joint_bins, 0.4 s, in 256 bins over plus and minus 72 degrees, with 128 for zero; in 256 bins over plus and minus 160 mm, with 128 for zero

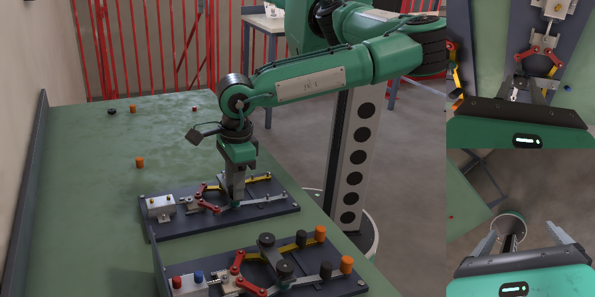R joints 94 64 -67 119 -74 112 -116, 456 -321 1144, -1 0 -100, -9 -100 0, 110. L joints 59 98 -71 95 93 -77 -167, 406 684 925, 0 0 -100, 26 -97 0, 39. Torso joints 627. Base. Camera 471 1393 1397, -5 -88 -47, -100 6 0

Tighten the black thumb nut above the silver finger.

128 128 128 128 128 128 128 255 127 128 129 128 128 128 149 102 128 128 128 128
